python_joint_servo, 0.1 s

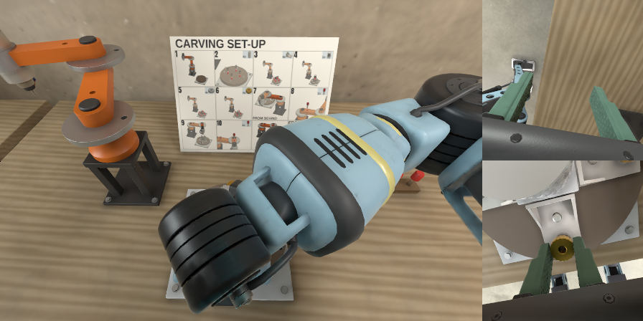R joints 120 5 -92 128 -98 94 -57, 295 21 87, 13 -1 -99, -2 -100 0, 26. L joints 106 113 -56 132 -72 101 -68, 262 480 207, 1 1 -100, 100 -2 1, 68. Torso joints 352. Base. Head 0 50. Camera 210 0 468, 64 0 -77, 0 -100 0
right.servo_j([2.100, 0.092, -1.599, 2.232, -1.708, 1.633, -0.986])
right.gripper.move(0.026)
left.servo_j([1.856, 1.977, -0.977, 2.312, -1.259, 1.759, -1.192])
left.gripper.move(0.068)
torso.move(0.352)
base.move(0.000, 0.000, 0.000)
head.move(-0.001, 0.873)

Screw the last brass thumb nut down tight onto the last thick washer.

right.servo_j([2.071, 0.100, -1.581, 2.246, -1.732, 1.660, -0.544])
right.gripper.move(0.000)
left.servo_j([1.856, 1.976, -0.976, 2.313, -1.258, 1.760, -1.190])
head.move(0.001, 0.873)
